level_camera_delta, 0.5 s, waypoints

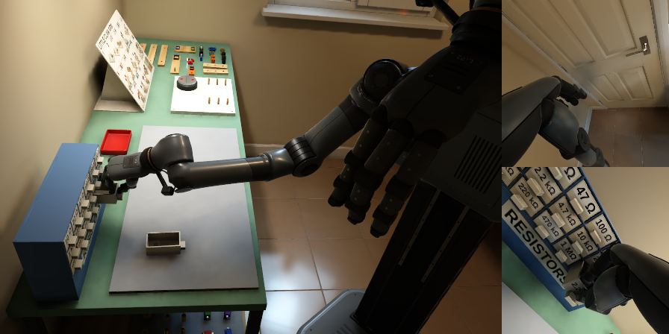R -278 699 770, -32 91 27, -94 -27 -19, 0, tips 17 39 123, 24 52 125, 6 52 124, -14 43 56. L 160 232 302, 0 100 0, 75 0 66, 96, tips 17 13 122, 29 -106 123, 6 -107 125, -18 -107 121. Camera 812, 6 61 79, 99 -11 0

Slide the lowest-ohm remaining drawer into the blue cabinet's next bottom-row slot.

R502485499485515530502t500497500i500505501m500503500r500499501 L500500500500500500500
